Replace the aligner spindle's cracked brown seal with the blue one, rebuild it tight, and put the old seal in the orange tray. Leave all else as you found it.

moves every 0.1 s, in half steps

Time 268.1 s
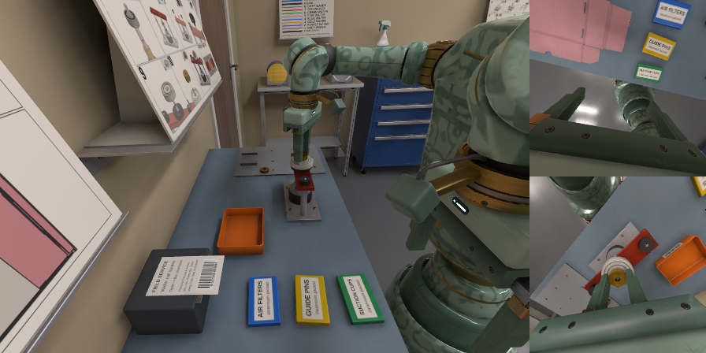C532 R520577390500600500438500421028e542529458 L546567291501600499499501600110e578527229

R502500499498618501500
R502500499498618501500e500538496
R500500500498618501500
R500500500498618501500
R500500500498618501500
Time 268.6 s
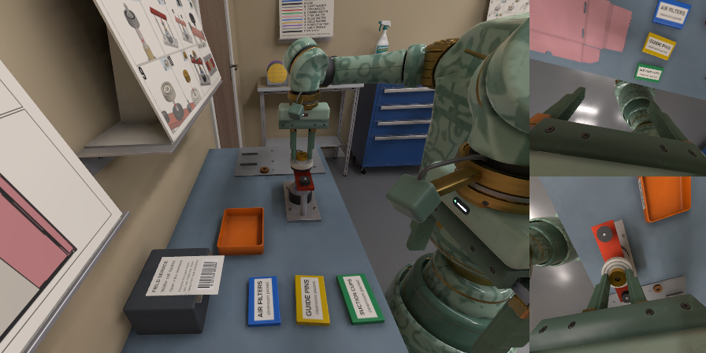C532 R520577390500600501402500519028e542537457 L546567291501600499499501600110e578527229

R500500500498618501500
R500500500498610501515
R500500500498570501512
R500500500498526501500
hold
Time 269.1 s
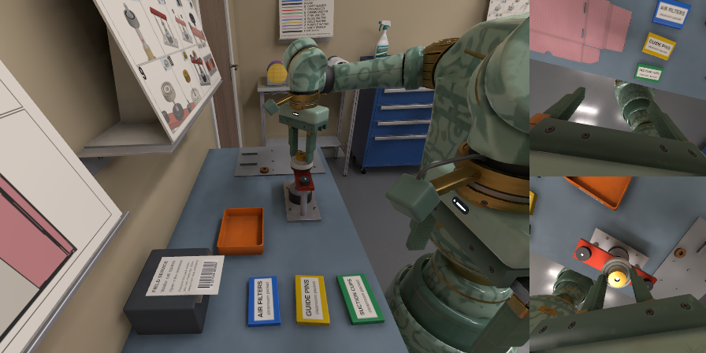C532 R520577391500600500433500575040e542543455 L546567291501600499499501600110e578527229

R502500499501490502500
R502500499501450502500
R502498499500408500500
R500498500500386500500
R501498502500382500500
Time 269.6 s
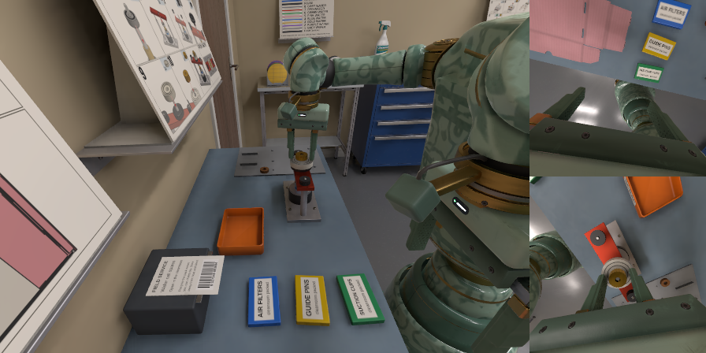C532 R520577390500600500401500516040e542539457 L546567291501600499499501600110e578527229

R501498502500382500500
R502498499500382500500e500476504
R500498500500382500500
R500498500501382502500
R500498500501382502500
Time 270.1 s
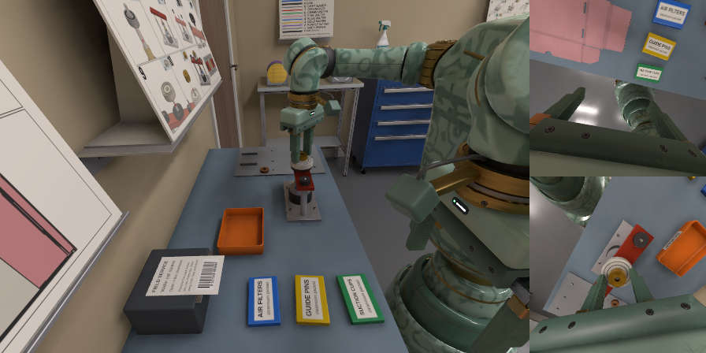C532 R520577390500600500441500419040e542531458 L546567291501600499499501600110e578527229

R503498501500384500500
R501498502500384500500
R500498500500384500500
R502498499500384500500
R502498499501382502500
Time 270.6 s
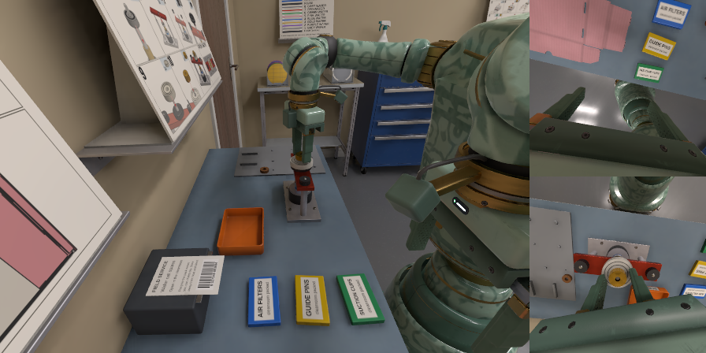C532 R520577390500600500544500410040e543524459 L546567291501600499499501600110e578527229

R500500500501382502500
R500500500500382500500
R500498500500382500500
R503498501500382500500
R503498501502382499500
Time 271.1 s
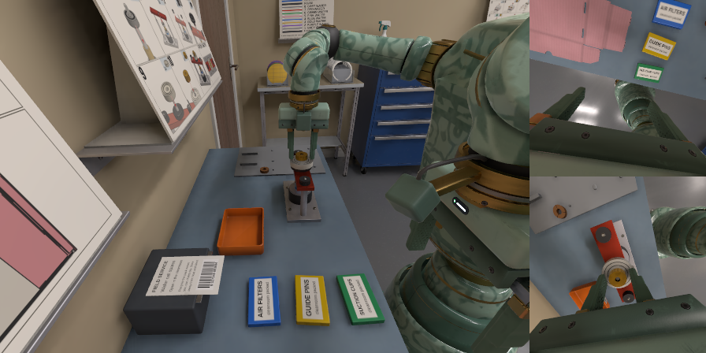C532 R520577390500600500600500499040e544517459 L546567291501600499499501600110e578527229

R500498500502382499500
R500498500500382500500
R503500501500384500500
R503498501500384500500
R502498499500382500500
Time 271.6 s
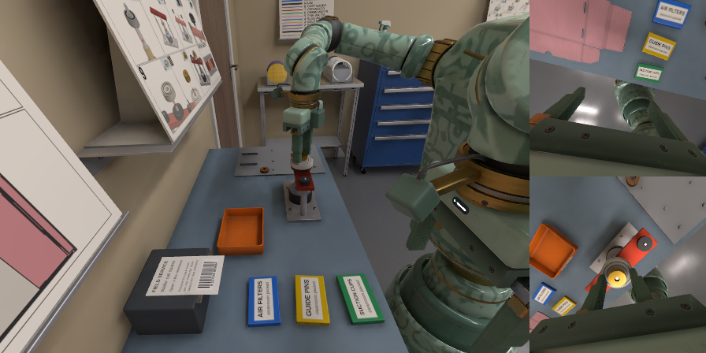C532 R520577390500600500547500588040e544512458 L546567291501600499499501600110e578527229

R500498500501382502500
R500500500500390500484
R500500500502430499500
hold
hold
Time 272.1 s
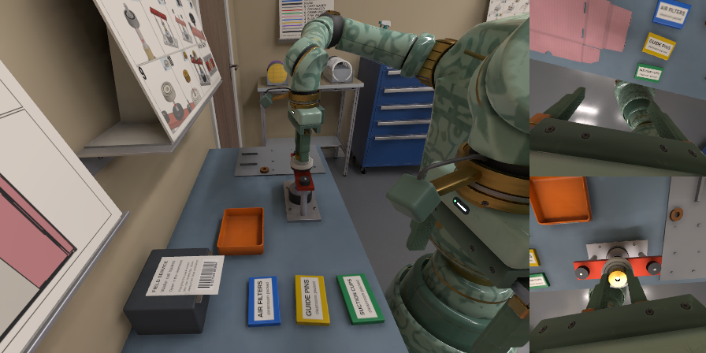C532 R520577390500600500485500599029e545510457 L546567291501600499499501600110e578527229

hold
R500498500500500500493
R500498500500500500504
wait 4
R500498500500548500500
R500498500500598500500
R500498500498616501500
R500498500498616501500
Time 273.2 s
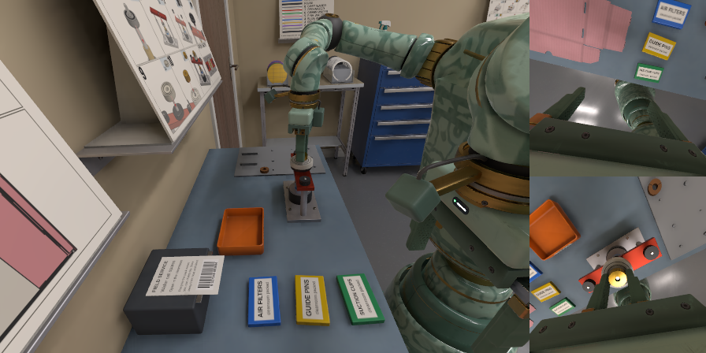C532 R520577390500600500540500591029e544512458 L546567291501600499499501600110e578527229

R500498500498618501500
R500498500498618501500
R500498500498618501500e498524505
R500498500498618501500
R500498500498618501500
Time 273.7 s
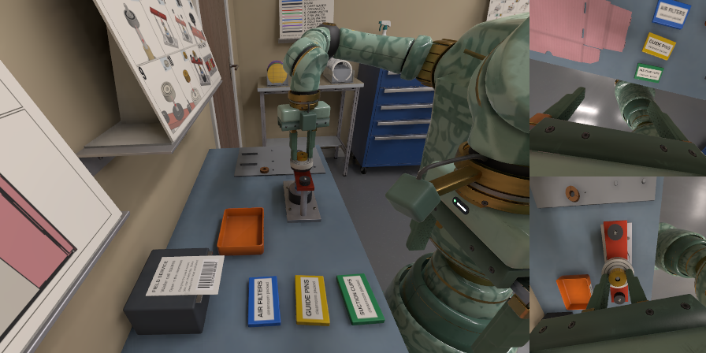C532 R520577390500600500600500506029e544517458 L546567291501600499499501600110e578527229

R500498500498618501500
R500498500500618500500
R500498500500618500500
R500498500500618500500
R500498500500618500500
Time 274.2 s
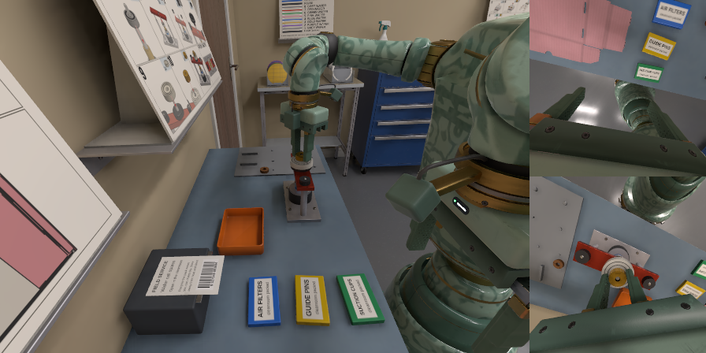C532 R520577390500600500551500414029e543522459 L546567291501600499499501600110e578527229

R500498500498618501500
R500498500498616501500
R500498500500616500500
R502498499500618500500e497532497
R502498499498618501500
